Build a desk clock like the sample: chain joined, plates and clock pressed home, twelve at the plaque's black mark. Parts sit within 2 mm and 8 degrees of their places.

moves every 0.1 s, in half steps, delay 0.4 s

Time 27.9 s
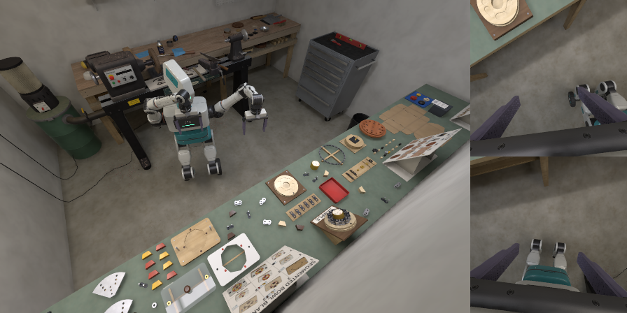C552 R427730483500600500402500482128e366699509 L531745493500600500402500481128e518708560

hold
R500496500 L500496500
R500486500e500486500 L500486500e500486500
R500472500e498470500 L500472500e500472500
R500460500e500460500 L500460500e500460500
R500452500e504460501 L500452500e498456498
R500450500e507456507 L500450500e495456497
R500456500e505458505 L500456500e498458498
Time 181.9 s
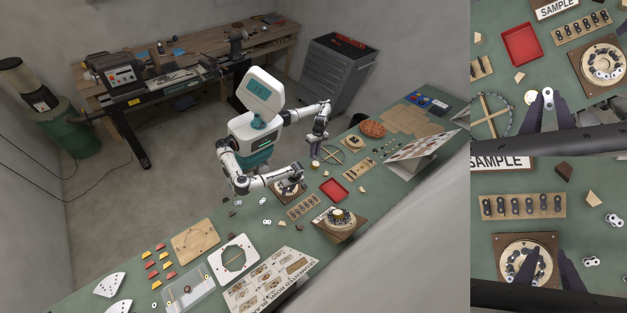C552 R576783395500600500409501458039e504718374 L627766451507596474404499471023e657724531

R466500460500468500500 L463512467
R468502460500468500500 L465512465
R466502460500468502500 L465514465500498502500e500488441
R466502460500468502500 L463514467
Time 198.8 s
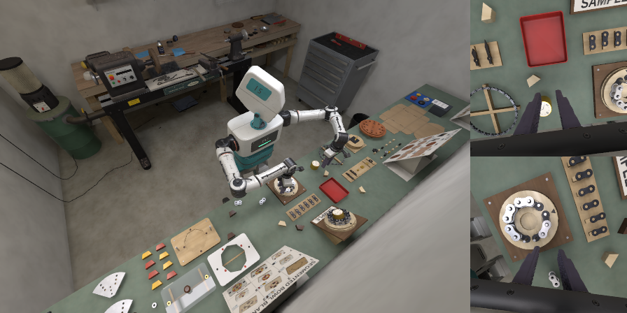C552 R567784402500600500510500401040e499721372 L647774441499600500416499446032e660723513

R451502483500468502500
R453502481500468502500
R453504481500470502500
R455508482498472500500
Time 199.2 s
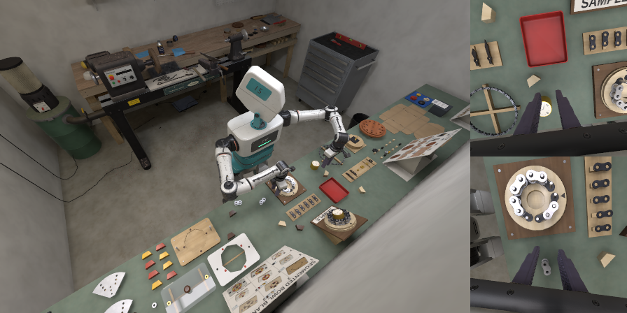C552 R558785399501600500531500405040e490722370 L647774441499600500416499446032e660723513

R460518486498474500500
R468528488500478502500
R480540491500486502500
R489548495500494500500
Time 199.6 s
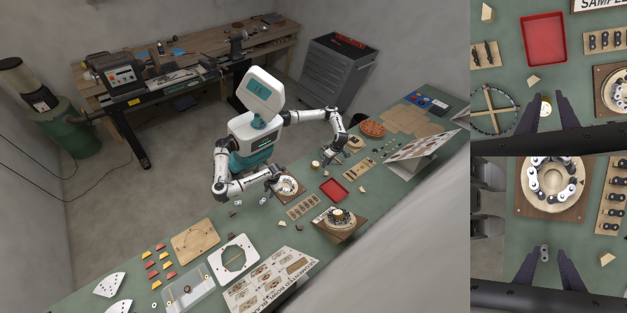C552 R548785394500600500552500415040e479723369 L647774441499600500416499446032e660722513

R496542499500498500500
R498530500
R502516500
R500506500
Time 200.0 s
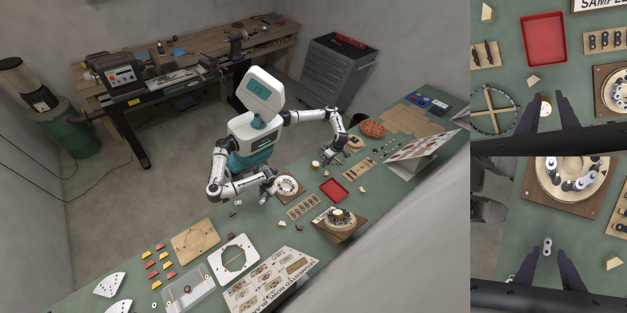C552 R542794392500600500564500423040e470728370 L647774441499600500416499446032e660722513

hold
hold
R500506502500498500500
R499516506500496500500
